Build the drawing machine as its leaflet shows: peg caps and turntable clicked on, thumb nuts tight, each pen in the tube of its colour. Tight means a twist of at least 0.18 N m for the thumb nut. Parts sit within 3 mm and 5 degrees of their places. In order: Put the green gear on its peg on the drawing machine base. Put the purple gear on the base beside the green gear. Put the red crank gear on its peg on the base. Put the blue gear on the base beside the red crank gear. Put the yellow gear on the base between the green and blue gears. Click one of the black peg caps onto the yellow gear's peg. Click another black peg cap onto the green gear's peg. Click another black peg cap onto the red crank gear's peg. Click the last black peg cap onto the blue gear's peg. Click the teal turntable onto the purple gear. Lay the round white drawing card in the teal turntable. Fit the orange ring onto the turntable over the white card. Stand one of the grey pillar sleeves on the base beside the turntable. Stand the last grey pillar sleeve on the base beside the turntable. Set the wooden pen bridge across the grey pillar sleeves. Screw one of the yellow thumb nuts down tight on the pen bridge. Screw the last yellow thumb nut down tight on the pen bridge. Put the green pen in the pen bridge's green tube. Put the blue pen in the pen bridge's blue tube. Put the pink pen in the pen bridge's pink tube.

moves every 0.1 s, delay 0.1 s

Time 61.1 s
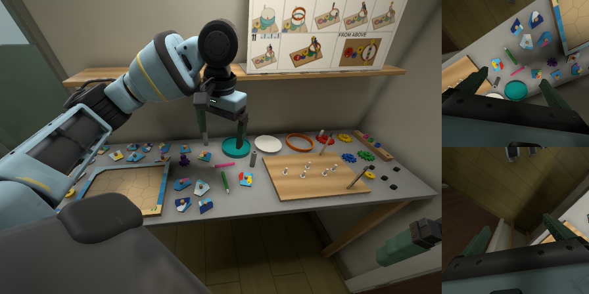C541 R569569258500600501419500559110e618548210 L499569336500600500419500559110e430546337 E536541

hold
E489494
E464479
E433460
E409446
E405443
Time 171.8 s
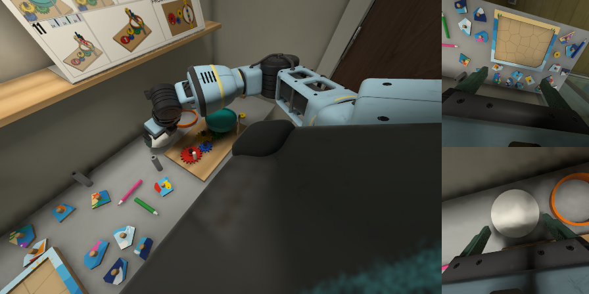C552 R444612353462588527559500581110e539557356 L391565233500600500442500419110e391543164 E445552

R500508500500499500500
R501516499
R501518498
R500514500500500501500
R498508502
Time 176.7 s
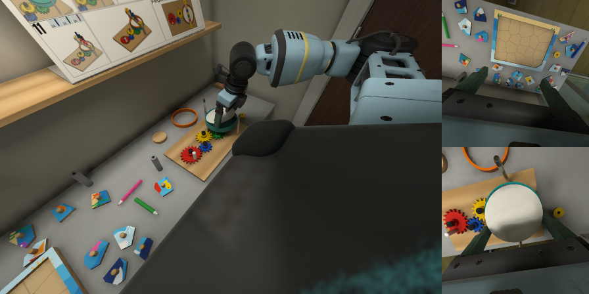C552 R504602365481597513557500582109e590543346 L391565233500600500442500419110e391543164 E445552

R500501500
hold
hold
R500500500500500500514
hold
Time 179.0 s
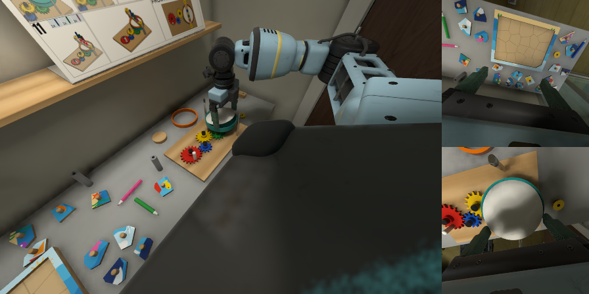C552 R504601365509599493557500582110e574546354 L391565233500600500442500419110e391543164 E445552

R500499500493500490500
R500499499493500490500
R500499500494500491500
R500499500496500494500
hold
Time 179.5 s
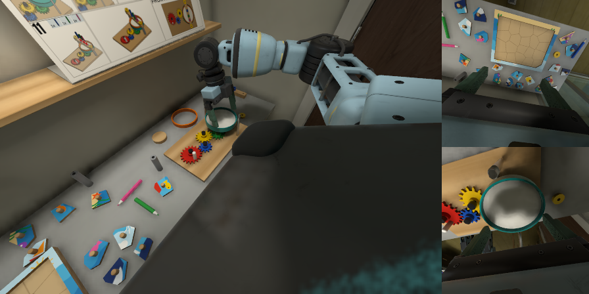C552 R504601365526595481557501582110e564547356 L391565233500600500442500419110e391543164 E445552

hold
hold
R500494500
R500488500
R500491500
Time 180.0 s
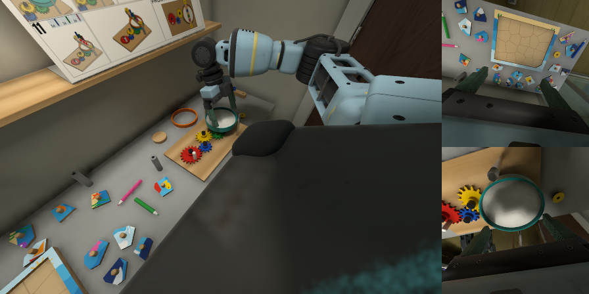C552 R505598365527594481557500582110e564547356 L391565233500600500442500419110e391543164 E445552

R500497500
hold
hold
R494500492502502503462
R489500484504504506500e506496499
R484501479506506508500
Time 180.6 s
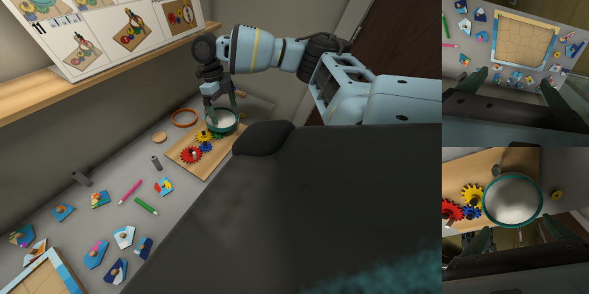C552 R503597363524595482559500581099e565546356 L391565233500600500442500419110e391543164 E445552

R479501478508508510500
R475501485508508510500
R472500496508508510500
R468501506509508510500
R465501514510509509500
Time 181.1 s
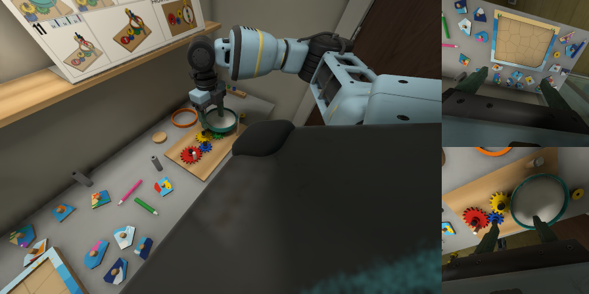C552 R488598357503600497571500570072e563547356 L391565233500600500442500419110e391543164 E445552

R463502518510509509500
R464503521511509510500e483501502
R469507525512509510500e486502501
R473510529513509509500e488503501
R476514532513509508500
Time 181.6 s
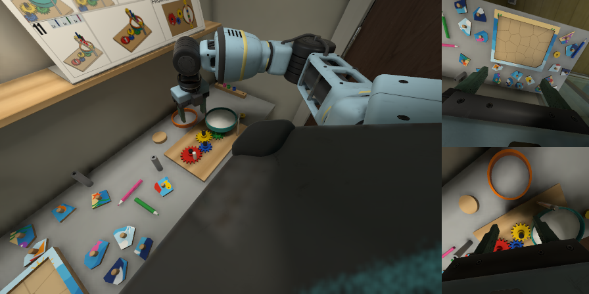C551 R471600368488598516581500558072e554548357 L391565233500600500442500419110e391543164 E445552

R478515534513509508500
R480516534513509508500
R481517531512509507500
R486517523509507505500
R492516515506504503500
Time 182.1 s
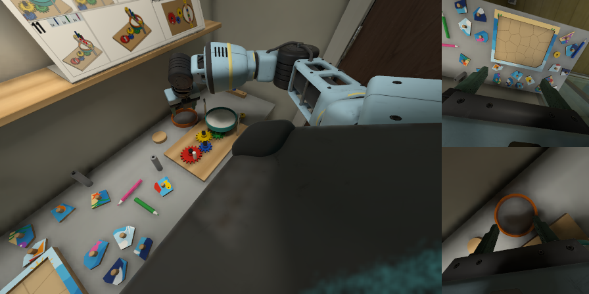C552 R460608385481590539590501544072e546553357 L391565233500600500442500419110e391543164 E445552

R497510507
R500503502502500500500
R501500500501500500500
hold
R500501501
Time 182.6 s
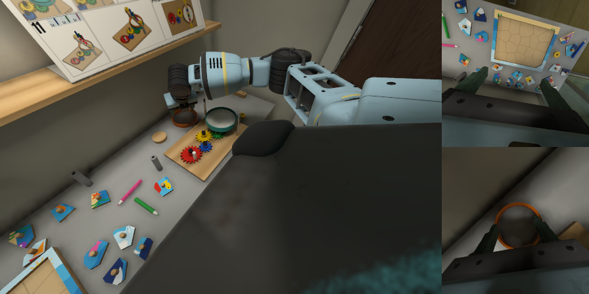C552 R459611387480588543591500542072e546554357 L391565233500600500442500419110e391543164 E445552

R500508501
R501514501500501500500
R501516500
R500513500
R500508500
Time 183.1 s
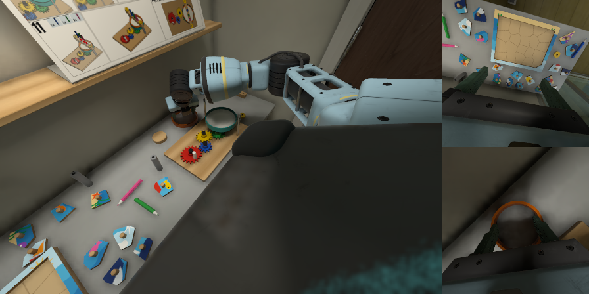C552 R459617388480588543591500541072e545557356 L391565233500600500442500419110e391543164 E445552

hold
hold
hold
R500500500500500500523
hold
hold
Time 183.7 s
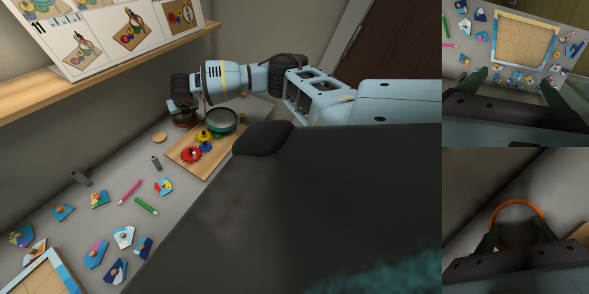C552 R459618388480588544591500541082e545557356 L391565233500600500442500419110e391543164 E445552

hold
hold
hold
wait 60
R500496500
R500491498
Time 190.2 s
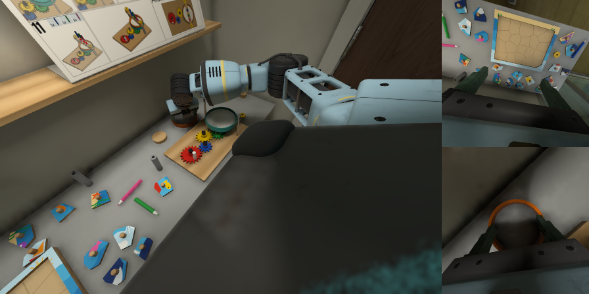C552 R459617388480588544591500541085e545557356 L391565233500600500442500419110e391543164 E445552

R502483490
R505478480
R507476467e510487502
R509477457e508490501
R511478453499500500500e508492501
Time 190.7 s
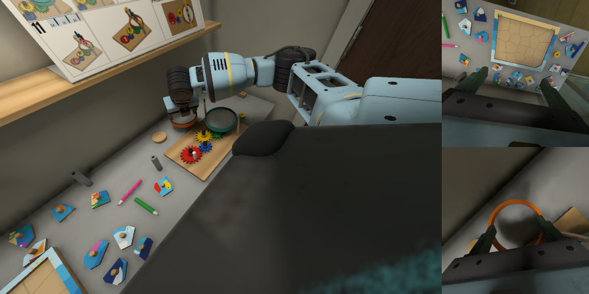C552 R462607374480588544591500541085e549553357 L391565233500600500442500419110e391543164 E445552

R511480454
R514482460
R517484469
R524488484
R531492499
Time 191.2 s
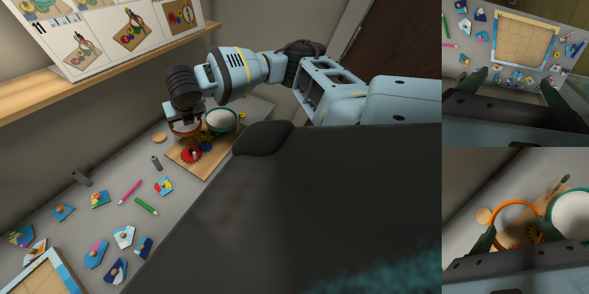C552 R471597356480588543591501541085e555549357 L391565233500600500442500419110e391543164 E445552

R538497514
R543500523
R545501526
R543501525500499500500
R533504519
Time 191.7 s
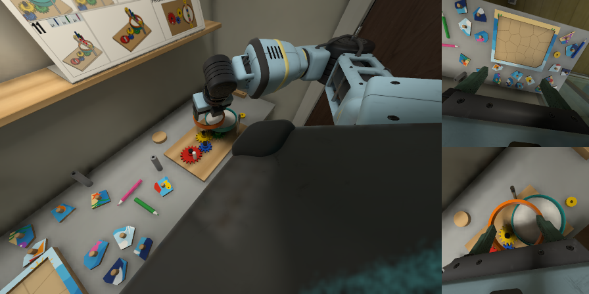C552 R495597367479588543591501542085e581545351 L391565233500600500442500419110e391543164 E445552

R522506513
R511504507
hold
hold
hold
hold
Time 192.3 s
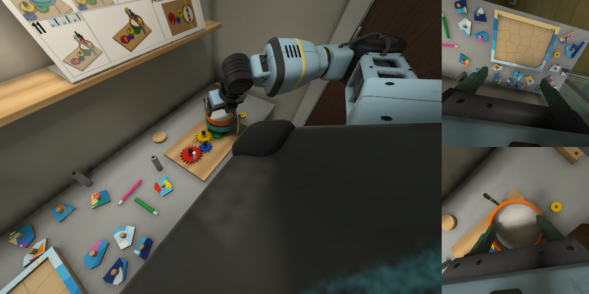C552 R499598370480588543591501542086e587544348 L391565233500600500442500419110e391543164 E445552

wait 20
R500501500
R500502500500500499500
R500504500
R500504501
R500504500
R500504500
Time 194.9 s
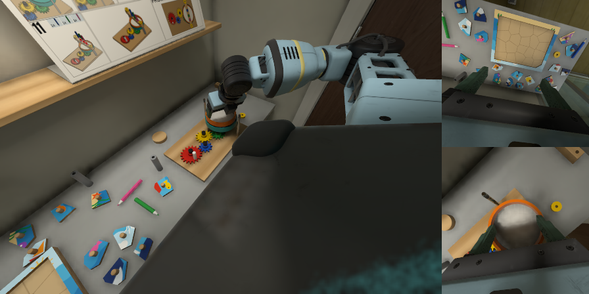C552 R499600370480588543591500542086e587544348 L391565233500600500442500419110e391543164 E445552

R500504500
R500504500
R500505500
R500505500
R500504500
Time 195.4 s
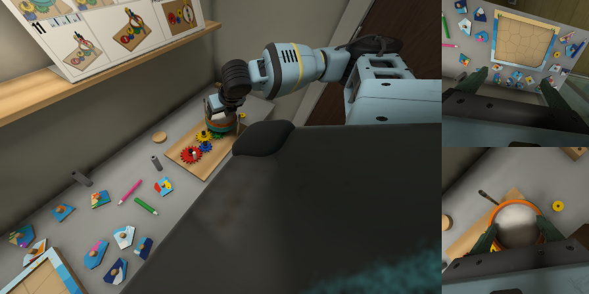C552 R499603370480588543591500542086e586545348 L391565233500600500442500419110e391543164 E445552

R500503500
hold
R500500500
hold
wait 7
R500500500500500500490
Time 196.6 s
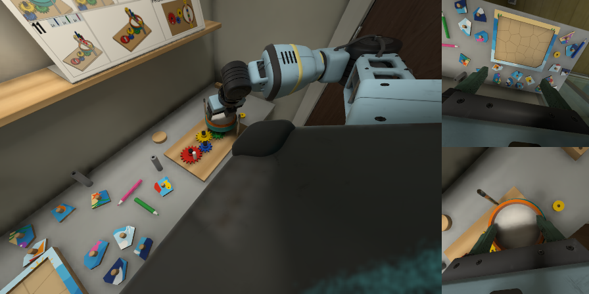C552 R499603370480588543591500542086e586545348 L391565233500600500442500419110e391543164 E445552

hold
hold
hold
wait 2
R500496500
R500491500
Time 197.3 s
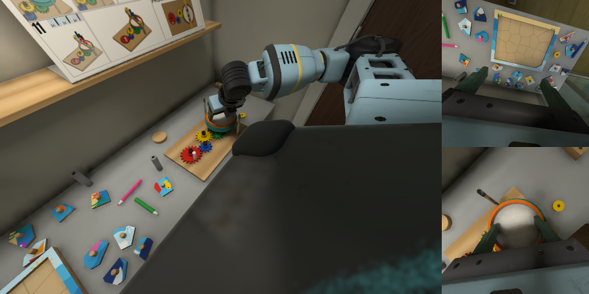C552 R499602370480588543591500542076e586545348 L391565233500600500442500419110e391543164 E445552

R500488500
R500488500
R500493500
hold
hold
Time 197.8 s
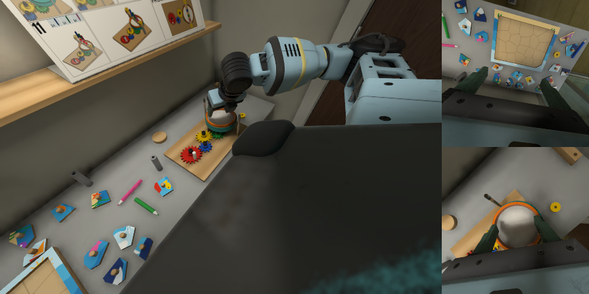C552 R499598370480588543591500542076e587544348 L391565233500600500442500419110e391543164 E445552

R492499493499498499460
R482499484496495498460
R472499475494493497460
R466500471493491495471
R463499467492490495500
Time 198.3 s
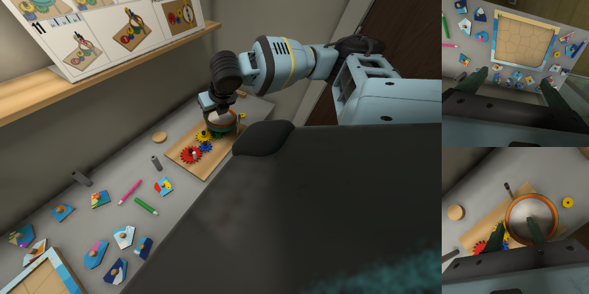C552 R488597360481592534586499551035e575547353 L391565233500600500442500419110e391543164 E445552

R463499467492490495500e454505511
R464499467492490494500e453503509
R465499467492490494500e453502506
R464499466492490494500
R464498467493490494500
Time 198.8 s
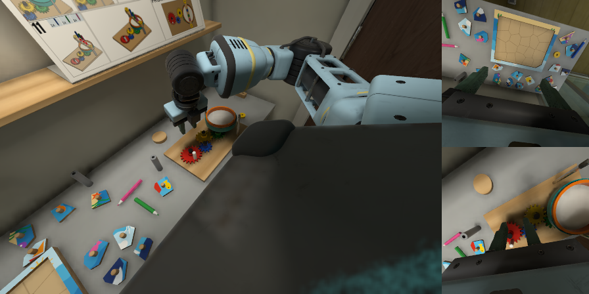C552 R467597341487598515574499568033e549549357 L391565233500600500442500419110e391543164 E445552

R464498468493490494500
R464499468494490494500
R466500469494491493500
R469501471495491494500
R478504479496493496500
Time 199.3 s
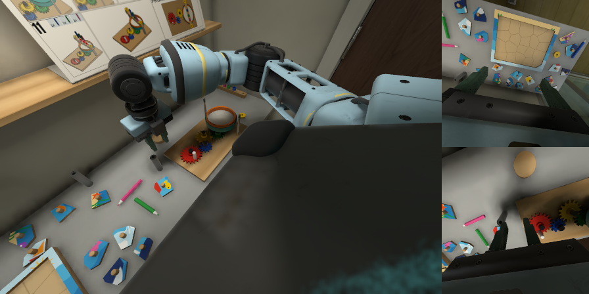C552 R450596326497600503561499579033e522551353 L391565233500600500442500419110e391543164 E445552

R487508487498496497500
R494506494
hold
hold
hold
R501508500499500500500e503501501
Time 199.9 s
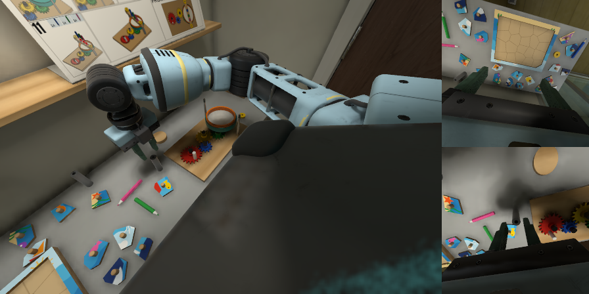C552 R446598322499600501558499581033e517552351 L391565233500600500442500419110e391543164 E445552

R502515499498500500500e504504501
R502519499
R501518500
R500516500
R500513500
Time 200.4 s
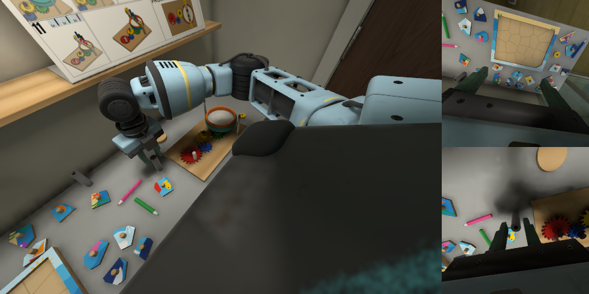C552 R446607322499600500559501581033e518556351 L391565233500600500442500419110e391543164 E445552

R500507500
R500502500
hold
hold
R500500500500499501467
hold
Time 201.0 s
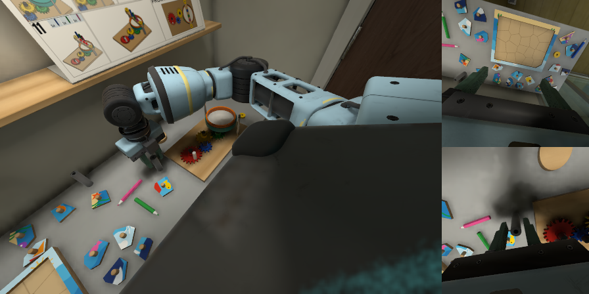C552 R447609322499600500558501582020e518557351 L391565233500600500442500419110e391543164 E445552

R500500500500500500500
hold
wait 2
R500496500
R501491501
R507485504
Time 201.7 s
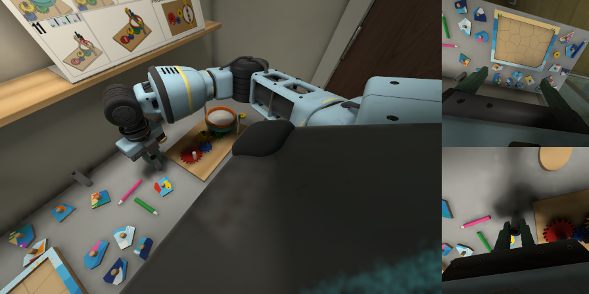C552 R447608322499600500558501581019e518556351 L391565233500600500442500419110e391543164 E445552

R516480509
R528478515
R536479519
R540480521499500499500
R540480521
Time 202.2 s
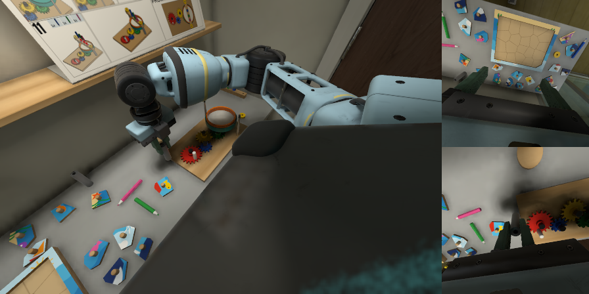C552 R460597329498600500558501581019e535551356 L391565233500600500442500419110e391543164 E445552

R540481521e544487506
R540481522e544486503
R541481522
R540481521
R540481521
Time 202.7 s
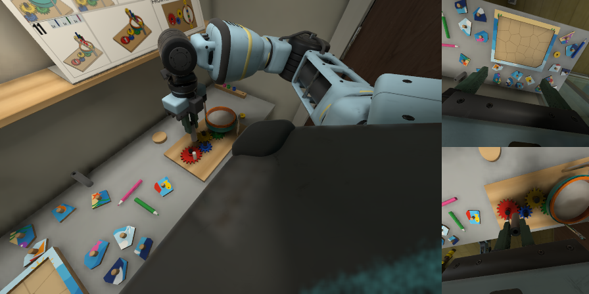C552 R484586341499600499558501582019e559545357 L391565233500600500442500419110e391543164 E445552

R540481521
R540481521
R540481521
R539482521
R536484520
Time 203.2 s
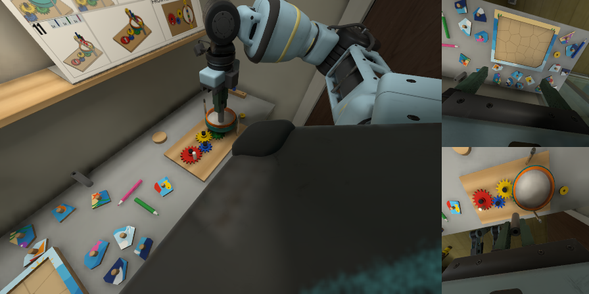C552 R506576353499600499558501582019e581541351 L391565233500600500442500419110e391543164 E445552

R529491516500499500500
R519497510
R510500505
hold
hold
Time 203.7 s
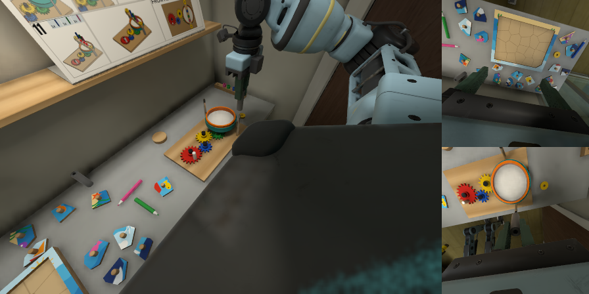C552 R516573357499600499557501582019e589540347 L391565233500600500442500419110e391543164 E445552

hold
R500501500
R500503499500500499500
R500504499
R500505500
R500505500
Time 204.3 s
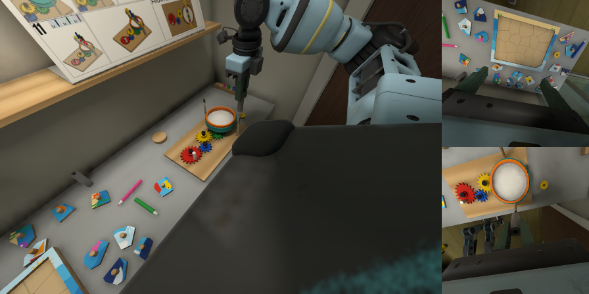C552 R516575357500600500557500582019e589540347 L391565233500600500442500419110e391543164 E445552

R500505500
R500505500
R500505500
R500505500
R500505500
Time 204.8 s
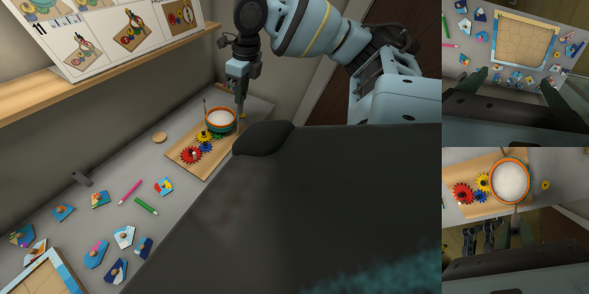C552 R516578357500600499557501582019e590540347 L391565233500600500442500419110e391543164 E445552

R500505500
R500505500
R500505500
R500506500
R500504500
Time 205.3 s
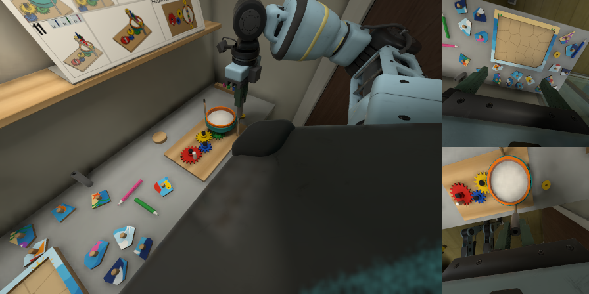C552 R516581357500600500557501582019e590541346 L391565233500600500442500419110e391543164 E445552

hold
hold
R500509500
R500519500
R500524500
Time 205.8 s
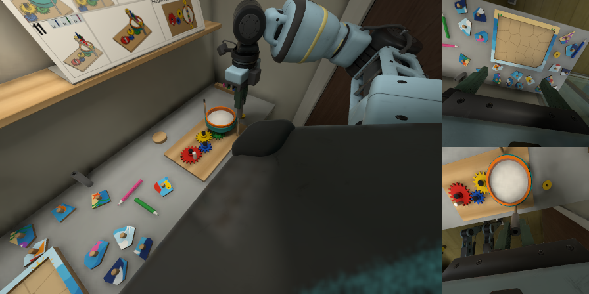C552 R516585357500600499557500582019e591541346 L391565233500600500442500419110e391543164 E445552

R500526500
R500527500
R500527500
R500527500
R500525500
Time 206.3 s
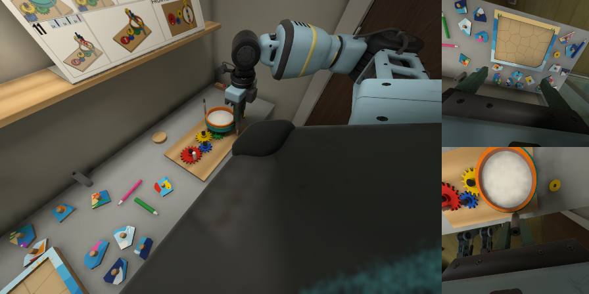C552 R516598357500600499557501582019e591542346 L391565233500600500442500419110e391543164 E445552

R500520500
R499512500
R500506500
hold
hold
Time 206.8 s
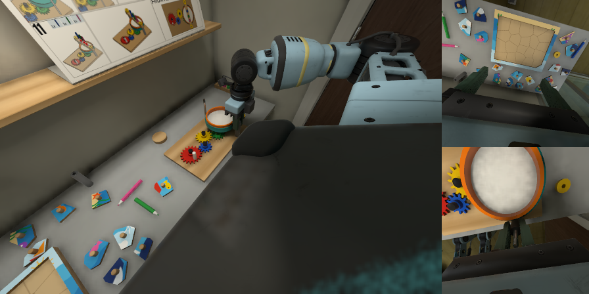C551 R516606357500600500557501582019e591543346 L391565233500600500442500419110e391543164 E445552

R500501500500500500515
R500501500500500500509
R500500500
hold
hold
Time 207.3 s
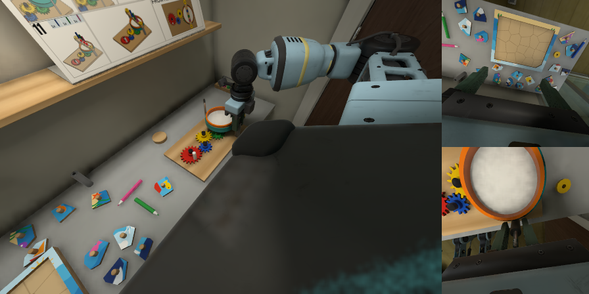C552 R516606357500600500557501582028e591543346 L391565233500600500442500419110e391543164 E445552

hold
R500493500500500500505
R500486500
R499484500
R499485501
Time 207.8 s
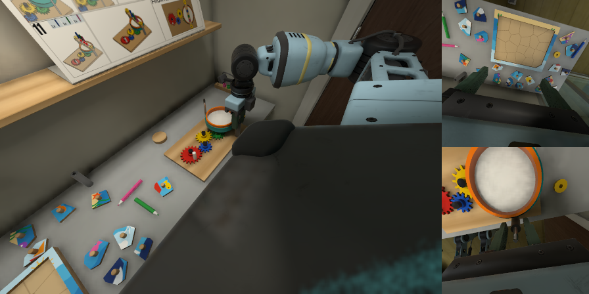C552 R515601357500600500557500582033e591542346 L391565233500600500442500419110e391543164 E445552

R493486502501500501500
R486488504503499501500
R479493505504498502500
R473498506505497503500
R469501505506496504500
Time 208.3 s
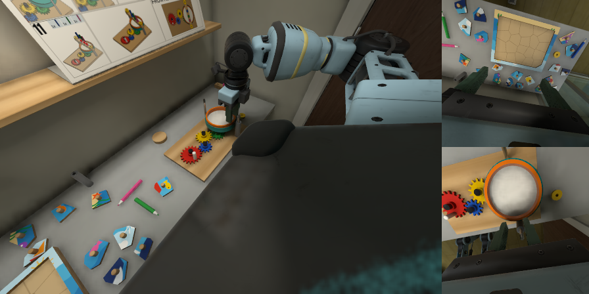C552 R507596360496600505555498584033e585544349 L391565233500600500442500419110e391543164 E445552

R467502502506495505500e479504510
R464501495506493507500e477500509
R460499489507491508500e478503508
R458500482507489509500e476504508
R458501477506488510500e477505507
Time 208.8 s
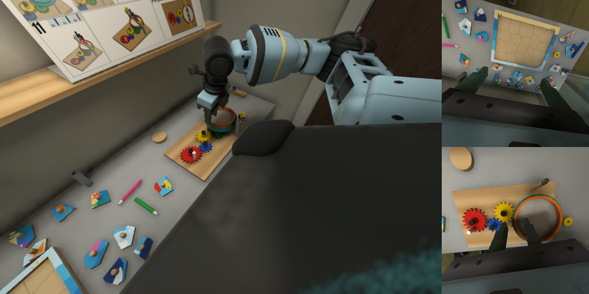C552 R484596354480597516541493591033e573545354 L391565233500600499442500419110e391542164 E445552

R458499475505487510500
R457498474505487510500
R458498474505487511500
R458498474504487511500
R458499473503487511500
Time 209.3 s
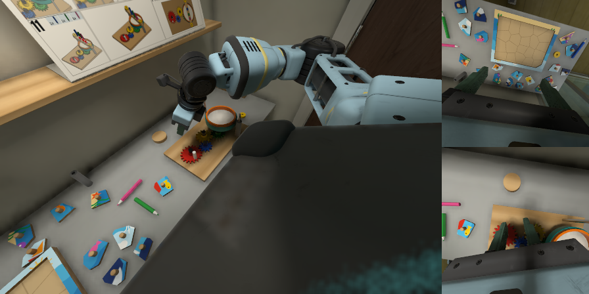C552 R461594340458589517519490598033e558549357 L391564233500600500442500419110e391542164 E445552

R458499473503487510500
R456500473502488510500
R454502474501490509500
R453505476499492508500
R452507478497494506500
